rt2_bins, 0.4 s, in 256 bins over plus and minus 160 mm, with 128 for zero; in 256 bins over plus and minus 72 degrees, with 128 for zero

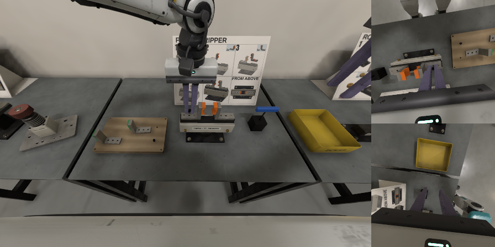R 427 -422 1098, 0 0 -100, -100 1 0, 40. L 452 -15 990, 0 0 -100, 1 100 0, 9. Base. Head 0 52. Camera 145 0 1302, 62 0 -79, 0 -100 0

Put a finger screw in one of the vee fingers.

0 128 128 128 128 128 128 176 128 128 121 128 128 128 243 128 128 128 128 128
